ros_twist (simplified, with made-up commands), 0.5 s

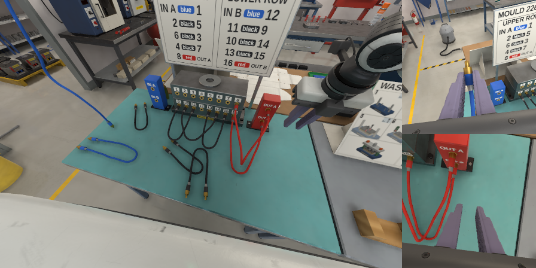R 484 -228 1048, 29 -3 -96, -11 -99 0, 25. L 517 520 1365, 86 -23 -46, -26 -97 0, 15. Base. Head 10 52. Camera 144 13 1366, 61 11 -79, 17 -98 0

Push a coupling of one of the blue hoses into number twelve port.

right_twist: {linear: {x: 0.000, y: 0.000, z: 0.000}, angular: {x: 0.00, y: 0.00, z: 0.00}}
right_gripper: {position: 0.025}
left_twist: {linear: {x: -0.013, y: -0.102, z: -0.085}, angular: {x: 0.06, y: 0.14, z: -0.17}}
left_gripper: {position: 0.000}
cmd_vel: {linear: {x: 0.000, y: 0.000}, angular: {z: 0.000}}
head: {pan: 0.00, tilt: 0.00}
